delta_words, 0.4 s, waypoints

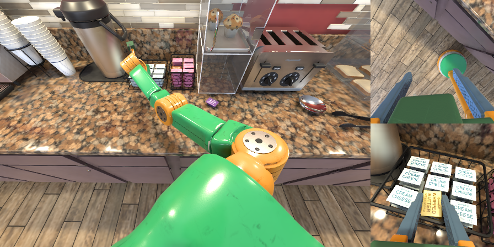R -196 371 539, -13 66 74, 98 0 18, 34. L -385 250 -39, 0 100 0, 71 0 70, 80. Camera 431, 0 83 56, 100 0 0

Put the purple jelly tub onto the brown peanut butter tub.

R left 1 up 4 away 1 tipnear 1 open 5 L away 1 tipaway 0
